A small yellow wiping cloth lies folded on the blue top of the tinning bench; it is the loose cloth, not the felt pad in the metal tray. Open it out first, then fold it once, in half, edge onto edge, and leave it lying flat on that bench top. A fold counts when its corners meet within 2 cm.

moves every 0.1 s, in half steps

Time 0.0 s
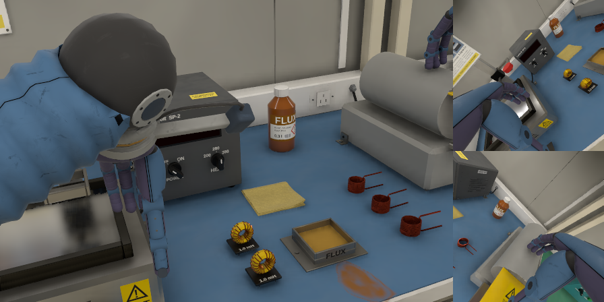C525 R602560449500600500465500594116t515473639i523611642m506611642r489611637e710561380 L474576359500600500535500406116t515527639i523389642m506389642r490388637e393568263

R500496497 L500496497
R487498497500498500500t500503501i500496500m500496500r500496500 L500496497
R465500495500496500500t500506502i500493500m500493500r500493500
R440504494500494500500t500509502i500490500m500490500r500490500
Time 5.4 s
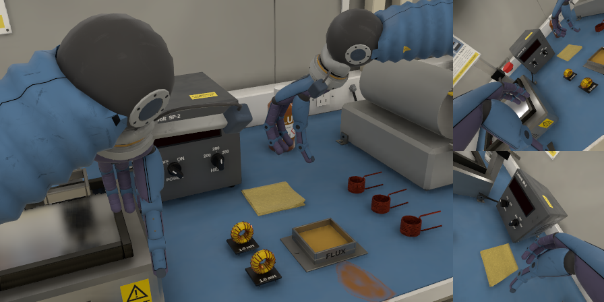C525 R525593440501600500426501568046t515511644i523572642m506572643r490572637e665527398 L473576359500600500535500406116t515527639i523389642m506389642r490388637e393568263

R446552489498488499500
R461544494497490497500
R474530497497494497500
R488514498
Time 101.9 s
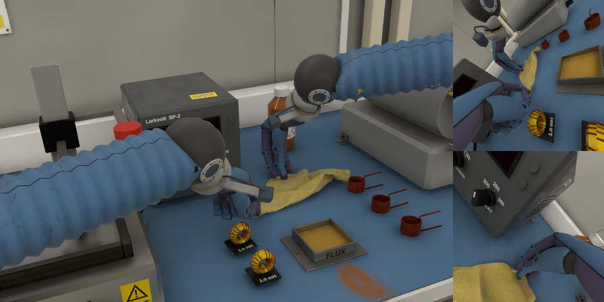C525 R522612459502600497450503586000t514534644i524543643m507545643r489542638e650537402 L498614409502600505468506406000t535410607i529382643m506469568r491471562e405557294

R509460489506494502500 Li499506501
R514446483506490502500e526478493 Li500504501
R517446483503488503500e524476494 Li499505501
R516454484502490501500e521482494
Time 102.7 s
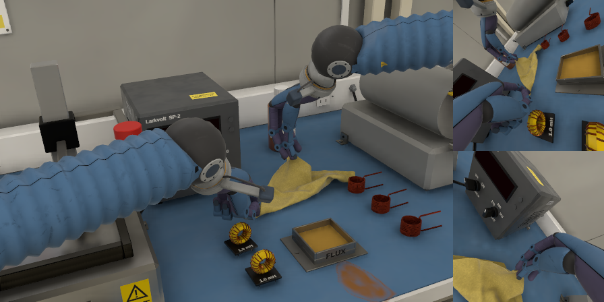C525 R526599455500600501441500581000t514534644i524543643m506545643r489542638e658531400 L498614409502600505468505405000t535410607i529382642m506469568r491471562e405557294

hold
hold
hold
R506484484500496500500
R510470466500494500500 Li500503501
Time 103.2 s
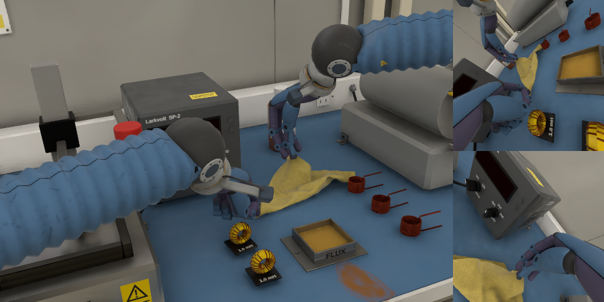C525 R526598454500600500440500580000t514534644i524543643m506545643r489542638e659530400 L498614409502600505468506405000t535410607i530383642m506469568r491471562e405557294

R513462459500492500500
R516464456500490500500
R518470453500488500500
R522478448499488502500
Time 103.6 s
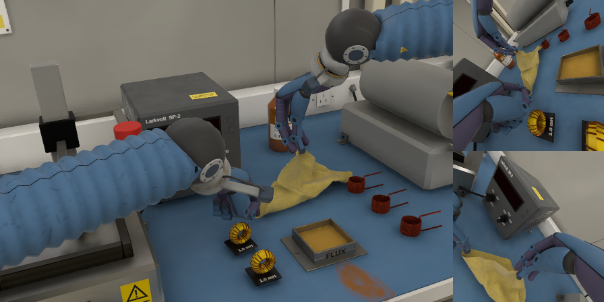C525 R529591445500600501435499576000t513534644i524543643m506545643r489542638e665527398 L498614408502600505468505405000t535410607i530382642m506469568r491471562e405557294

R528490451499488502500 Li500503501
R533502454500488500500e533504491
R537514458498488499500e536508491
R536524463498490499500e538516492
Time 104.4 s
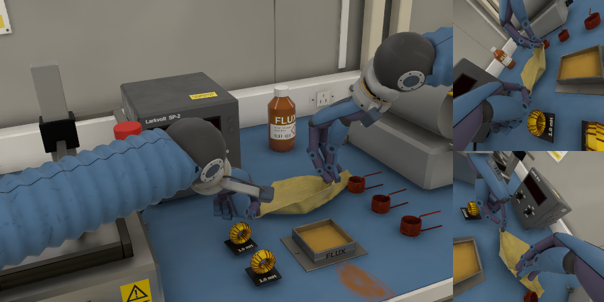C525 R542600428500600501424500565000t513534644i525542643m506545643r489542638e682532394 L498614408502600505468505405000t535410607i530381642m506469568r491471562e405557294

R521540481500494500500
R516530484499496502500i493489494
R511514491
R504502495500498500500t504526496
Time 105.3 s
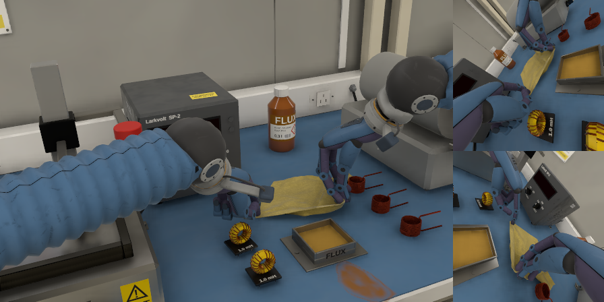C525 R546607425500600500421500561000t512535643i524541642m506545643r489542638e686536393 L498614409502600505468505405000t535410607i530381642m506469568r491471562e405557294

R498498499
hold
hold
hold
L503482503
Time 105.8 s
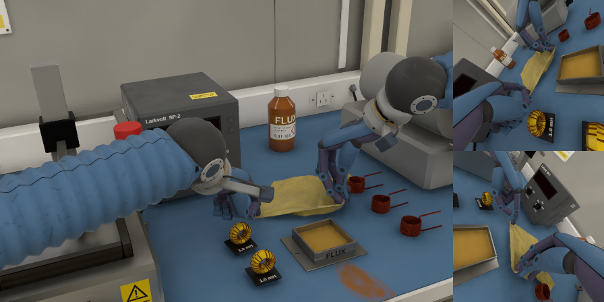C525 R545607426500600500421500561000t512535643i524541642m506545643r489542638e685536393 L498614409502600505468505405000t535410607i530381641m506469568r491471562e405557294

L509460511
L520444529496496502500i499500500
L528440547495494503500i500497499e537466562
L534444557495496503500e541466566
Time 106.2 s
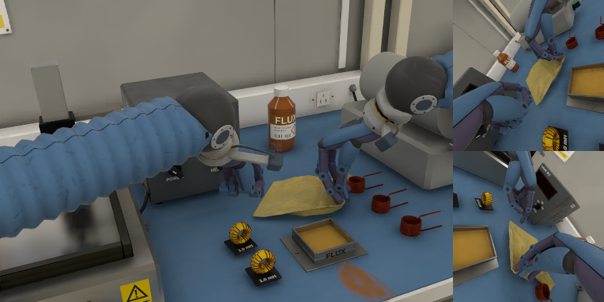C525 R545607426500600501421500561000t512535643i524541642m506545643r489542638e686536393 L502605415501600502470502405000t535410607i529384642m506469568r491471562e409551302

L532448555497496503500e541474560
L525460542499496502500e534482547
L518470528500496500500
L507484514
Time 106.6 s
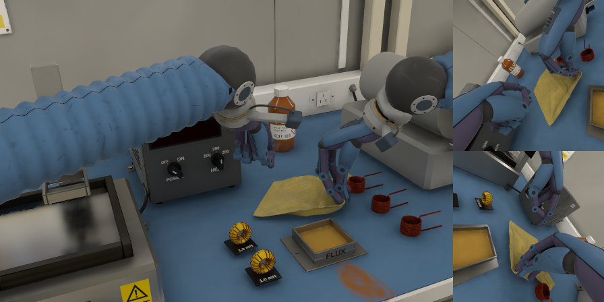C525 R546607426500600500421500561000t512535643i524541642m506545643r489542638e685536393 L507596424499600500473500404000t535410607i530382642m506469568r491471562e416546311

L503494503500500500500
hold
R498496499
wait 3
L497498497
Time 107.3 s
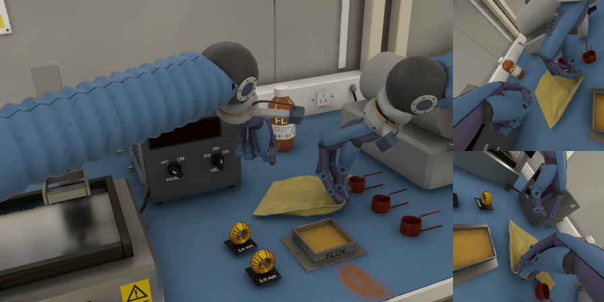C525 R546607426500600500421500561000t512535643i524541642m506545643r489542638e686536393 L508596425499600500473500404000t535410607i530382642m506469568r491471562e417546312

hold
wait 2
Lt500502503m500500501
Lt499520520i498502501m500502515r500502506
Lt493557537i496504500m499487548r499500533
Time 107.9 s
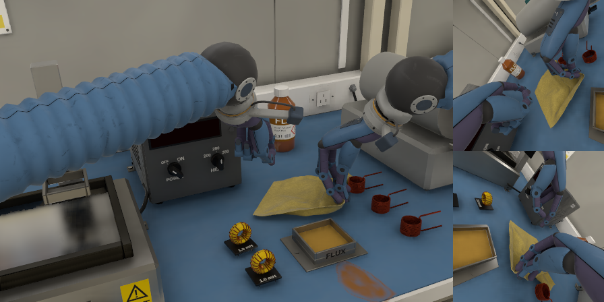C525 R545607426500600500421500561000t512535643i524541642m506545643r489542638e685536393 L508596425499600500473500404000t535415613i529382642m506470572r491472563e417546312

Lt485598531i494506500m500453567r498467567
Lt483587513i496505500m500428554r498430566
Lt487559495r499421538
Lt494526492i499501500
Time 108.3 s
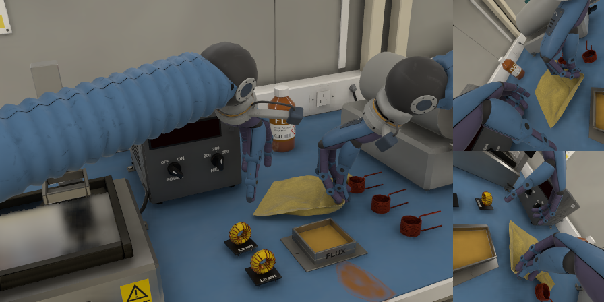C525 R545607426500600500421500561000t512535643i524541642m506545643r489542638e685536393 L508596425499600500473500404104t518516643i524389642m506406642r489410639e417546312

Lm500483500r500479499
Lt499504498m500489500r500493499
hold
hold
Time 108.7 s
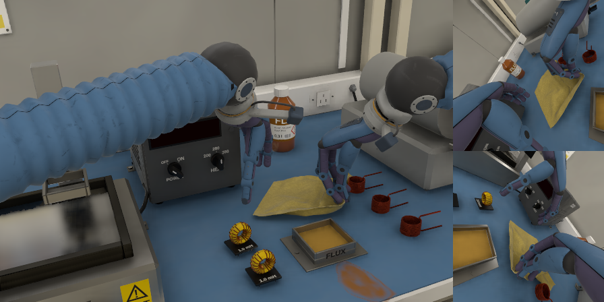C525 R545607426500600500421500561000t512535643i524541642m506545643r489542638e685536393 L508596425499600500473500404116t515527639i523389642m506389642r489389638e417546312

hold
hold
L500500500t500490504i500502500m500502500r500502500
L502504501500502500500t500480503i500505500m500505500r500505500
L503506503499504502500t500478503i500508500m500508500r500508500
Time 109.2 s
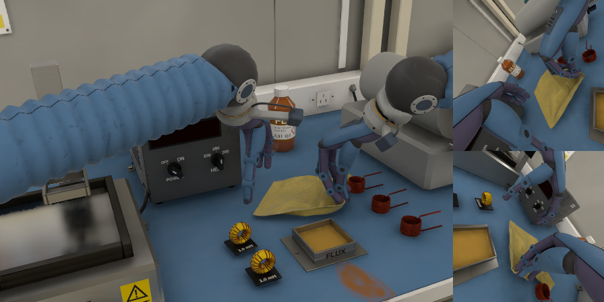C525 R546607426500600500421500561000t512535643i524541642m506545643r489542638e685536393 L508597425499600500472500404104t515512642i523393642m506393642r489392637e417546312

L503506503497504500500t500490500i500510500m500510500r500510500
L504506501t500495500i500511500m500511500r500510500
L504506501500502500500t500495501i500511500m500511500r500511500
L506506502500504500500i500510500m500510500r500511500
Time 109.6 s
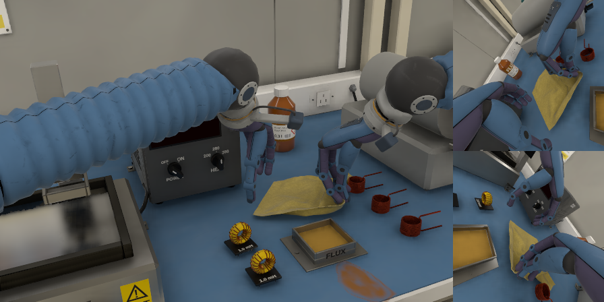C525 R546607426500600500421500561000t512535643i524541642m506545643r489542638e685536393 L509599426499600499470498405080t515502643i523407642m506407642r489406637e418547313

L505506504499504502500i500510500m500510500r500511500
L503506503499504502500i500510500m500511500r500510500
L503506503i500511500m500511500r500510500
L503506503498502499500t500495498i500511500m500511500r500511500
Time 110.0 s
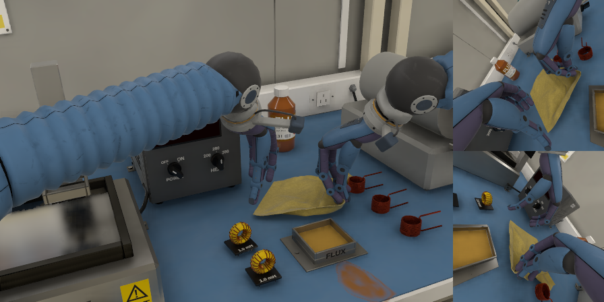C525 R546607426500600500421500561000t512535643i524541642m506545643r489542638e685536393 L510601427498600498467497406065t515501643i523421642m506420642r489419637e419548315

L503506503t500495500i500511500m500511500r500511500
L502506501499504502500t499493501i500511500m500511500r500511500
L503506500t500491501i500511500m500511500r500511500
L504506501500502500500t500490501i500505500m500505500r500505500
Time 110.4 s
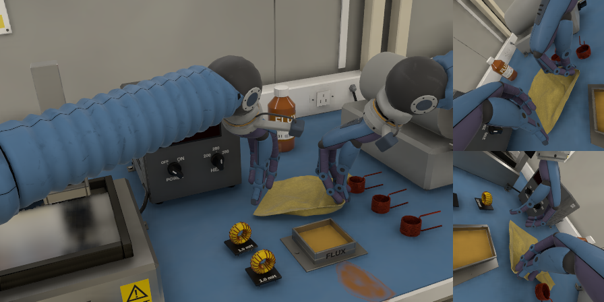C525 R546607426500600500421500561000t512535643i524541642m506545643r489542638e685536393 L510603428498600496465496406042t515492644i523435642m506435642r489434638e420549316

L503506503500502500500t500489501i500505500m500505500r500505500
L502506501t500489500
L502508501498502499500t500495501i500505499m500503499
L501508498t500501500i500501500m500501500
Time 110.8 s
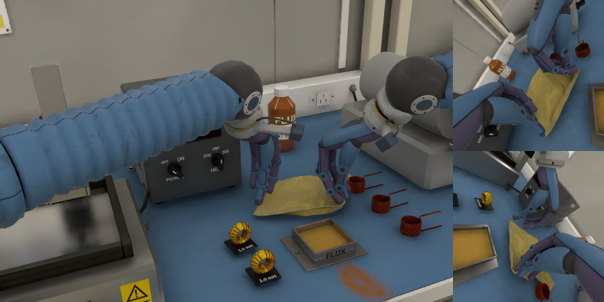C525 R546607426500600500421500561000t512535643i524541642m506545643r489542638e685536393 L511606429498600496464495407028t515481645i523439642m506438642r489437637e421551317

L501508498500502500500t500499500
L501506498t500495500i500501500m500501500
L501506498t501484500i499507497m500504498
L500502500t500499500i500499500m500499500
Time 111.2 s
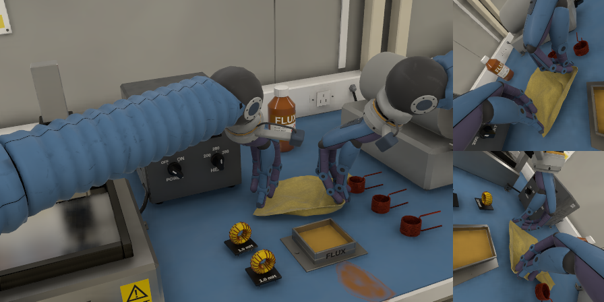C525 R546607426500600500421500561000t512535643i524541642m506545643r489542638e685536393 L511608429498600496463495407016t515473645i522443640m506441641r489437637e421552317

Lm500498501
L500496497
hold
hold
hold
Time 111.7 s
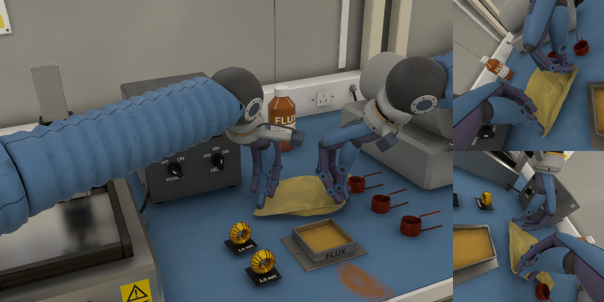C525 R546607426500600500421500561000t512535643i524541642m506545643r489542638e685536393 L511608429498600496463495407026t515479645i523438642m506438642r489437637e421552317

L500512497e505506507
L500524497e503512505
Re493498502 L500524497e502518501
L498514499e503514503
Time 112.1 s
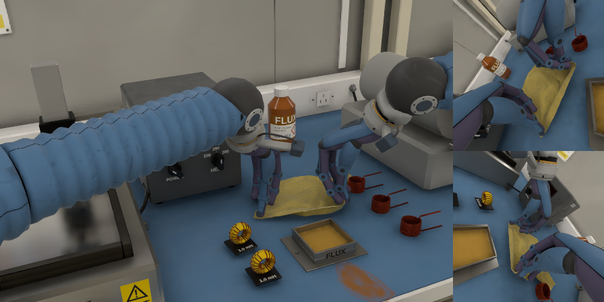C525 R546607426500600500421500561000t512535643i524541642m506545643r489542638e685536393 L511612429498600496463495407027t515479645i523438642m506438642r489437637e421554317

L500504497
Lt500499500
hold
hold
Lt500498500i500501500m500502500r500502500
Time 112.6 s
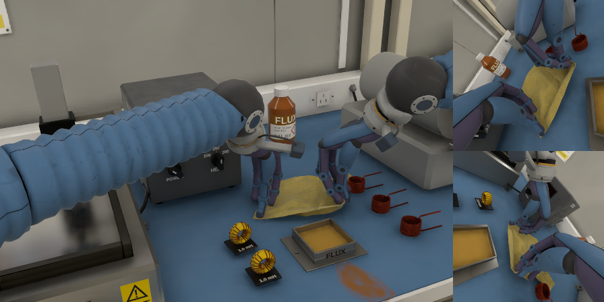C525 R546607426500600500421500561000t512535643i524541642m506545643r489542638e685535393 L511612429498600496463495407027t515480644i523438642m506438642r489437637e421554318

Lt500495500i500504500m500505500r500505500
Lm500505500r500505500
Lt500495500i500504500m500505500r500505500
Lt501495500i500504500m500505500r500505500
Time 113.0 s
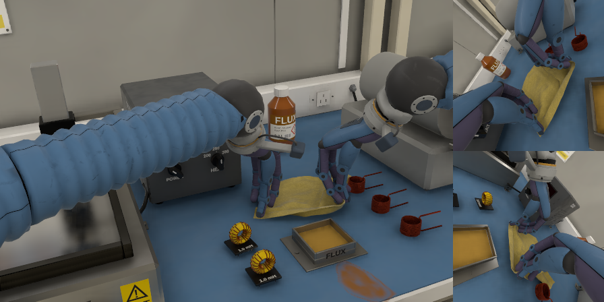C525 R546607426500600500421500561000t512535643i524541642m506545643r489542638e685535393 L511612429498600496463495407019t514477644i523443642m506443642r489442638e421554318

Lt501495500i500504500m500505500r500505500
Lt501495500i500504500m500505500r500505500
Lt500495500i500504500m500505500r500505500
Lt500495500i500504501m500505500r500505500
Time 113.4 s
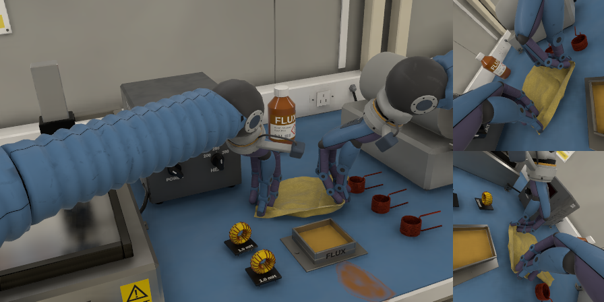C525 R546607426500600500421500561000t512535643i524541642m506545643r489542638e685535393 L511612429498600496463495407010t515474644i523448642m506450642r489449638e421554318

Lt500495500i500504501m500505500r500505500
Lt501495500i500505500m500505500r500505500
Lt501495500i500505500m500505500r500506500
Lt501495500i500505500m500504500
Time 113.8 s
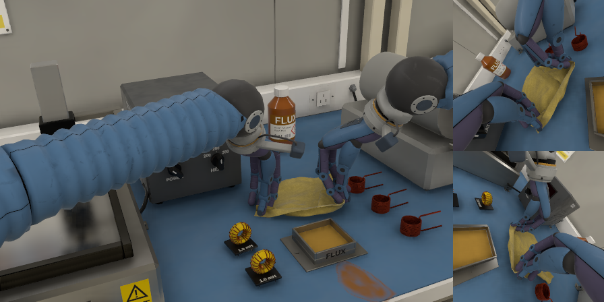C525 R546607426500600500421500561000t512535643i524541642m506545643r489542638e685535393 L511612429498600496463495407001t514471644i523454642m506456643r489456638e421554318

Lt501495500i500505500
Lt501498500i500501499m500501499
Lt501488500i499505497m500504498
Lt502478498i497509494m500507496
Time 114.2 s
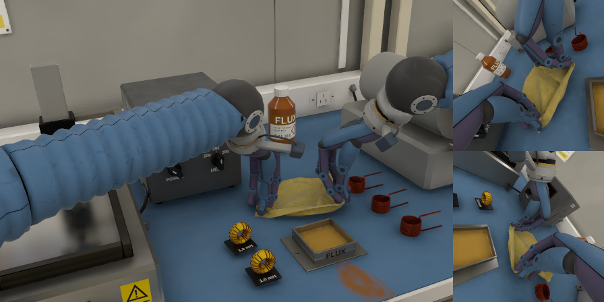C525 R546607426500600500421500561000t512535643i524541642m506545643r489542638e685535393 L511612429498600496463495407000t515471644i523457642m506457643r489458638e421554318

Lt502472497i496512494m500508496
Lm499508495
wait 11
L498502499
L498490496
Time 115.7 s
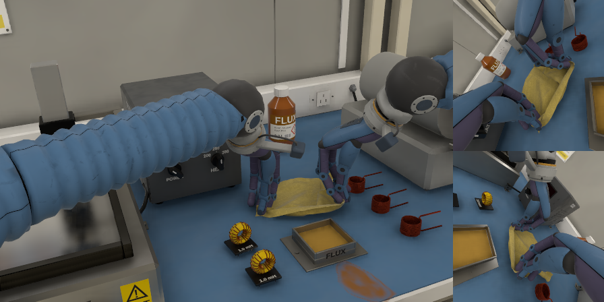C525 R546607426500600500421500561000t512535643i524541642m506545643r489542638e685535393 L511612429498600496463495407000t514470644i521457642m505457643r489458638e421554318

L501478493
L501468493
L501468493
hold
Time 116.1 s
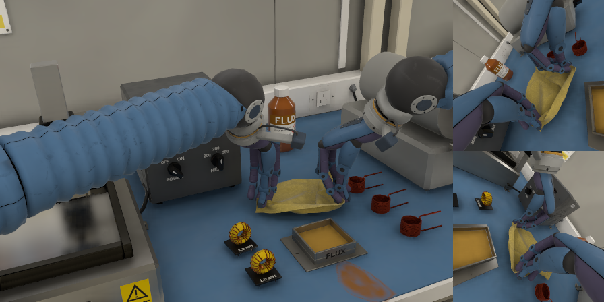C525 R546607426500600500421500561000t512535643i524541642m506545643r489542638e685535393 L512607428498600496463495407000t514469644i521456642m505457643r489458638e421552317

L500494497
hold
hold
R499472502500504500500 L497472500503498500500
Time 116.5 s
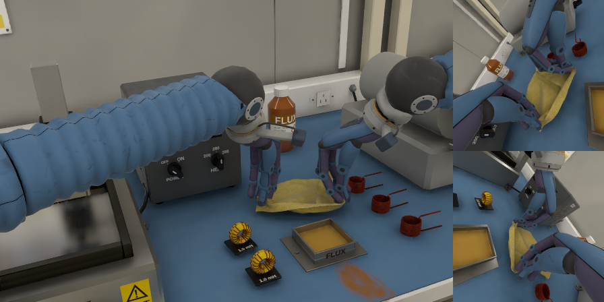C525 R546607426500600500421500561000t512535643i524541642m506545643r489542638e685535393 L512607428498600496463495407000t514469644i521456642m505457643r489458638e421551317

R499448507500506500500 L496448502504494498500e500480500
R499432510500508500500 L495432503504492498500e503472503
R499432510500508500500 L496432505504492498500e505476504
R500432516500508500500 L497432513504492498500e508472506
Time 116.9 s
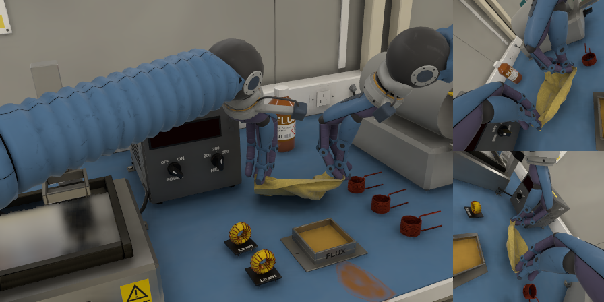C525 R546595428500600500424500566000t512535643i524541642m506545643r489542638e685530392 L511595429499600499468498405000t514469644i521456642m505457643r489458638e420546316

R499434523500508500500 L498434522503492500500
R500434528500508500500 L498434527502494501500
R501434530501506498500 L500436531500494500500
R503436531501506498500 L499436533500494500500
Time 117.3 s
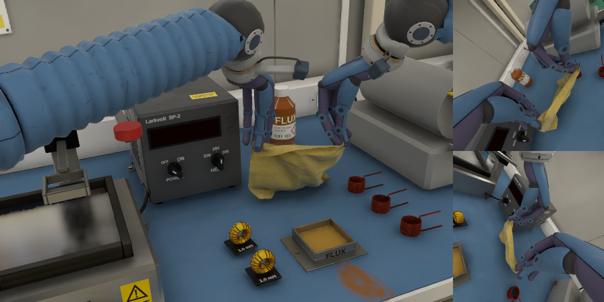C525 R546581434500600500428500570000t512535644i524541642m506545643r489542638e684524391 L511581436499600499473499404000t514469644i521456642m505457643r489458638e424539320

R502438533500506500500e487478500 L499438533502494501500
R501446540500506500500e483480502 L498446540503494500500e531478528
R500454547500506500500e478486505 L502456548501496498500e537482534
R499462557502508501500 L499464557500496500500
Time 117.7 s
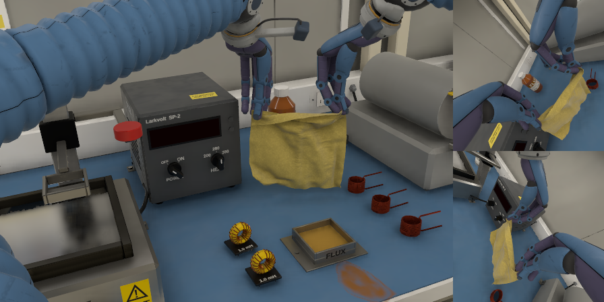C525 R546570443500600500431500573000t512535644i524541642m506545643r489542638e682520391 L511570445500600500477500403000t514469644i521456642m505457643r489458638e430533325

R501470561503508500500 L500470560502496501500
R501476552501508498500 L499476551502496501500
R499480538500506500500 L499480538
R497486519 L500486518
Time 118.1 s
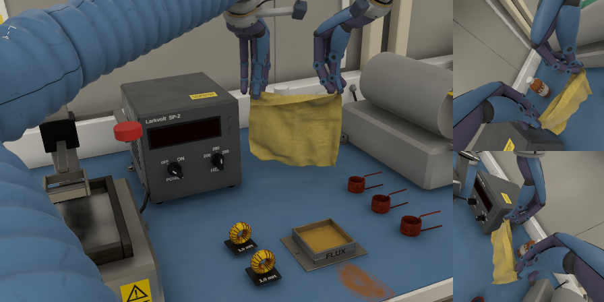C525 R547566455500600500435500576000t512535644i524541642m506545643r489542638e678519392 L511566457499600499479499402000t514469644i521456642m505457643r489458638e438532332

hold
R500496497 L500496497
L500496497501498498500
hold
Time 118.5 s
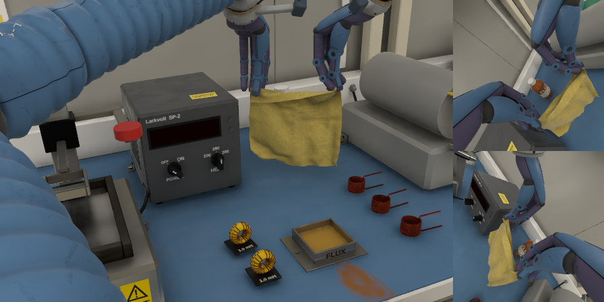C525 R547565456500600500436500576000t512535644i524541642m506545643r489542638e678519392 L511565457500600500480500402000t514469644i521456642m505457643r489458638e439532332

L500498497500500500500
hold
hold
R498496496
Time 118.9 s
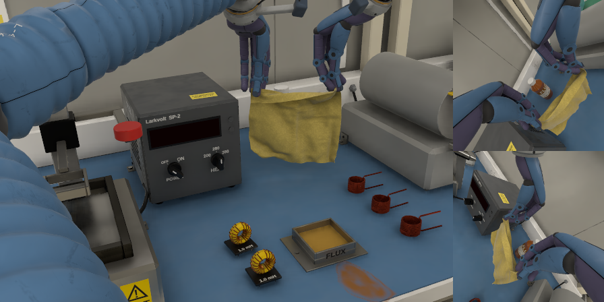C525 R547565456500600500436500576000t512535644i524541642m506545643r489542638e678519392 L511565457499600500480500402000t514469644i521456642m505457643r489458638e439532332

R497494495
hold
R498496496
hold
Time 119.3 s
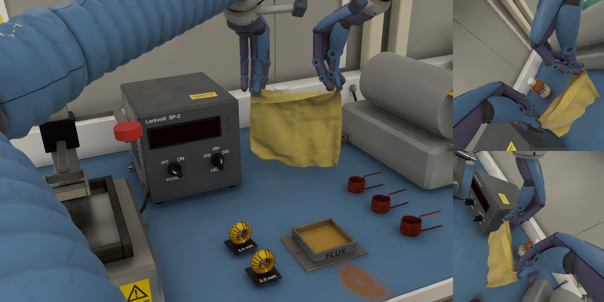C525 R547565456500600500436500576000t512535644i524541642m506545643r489542638e678518392 L511565457499600500480500402000t514469644i521456642m505457643r489458638e439532332

hold
hold
hold
hold
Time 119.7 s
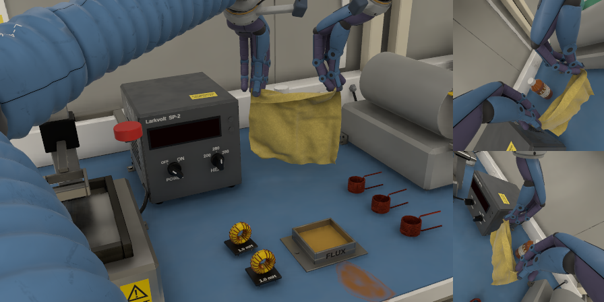C525 R547565456500600500436500576000t512535644i524541642m506545643r489542638e678519392 L511565457499600500480500402000t514469644i521456642m505457643r489458638e439532332

hold
hold
hold
hold
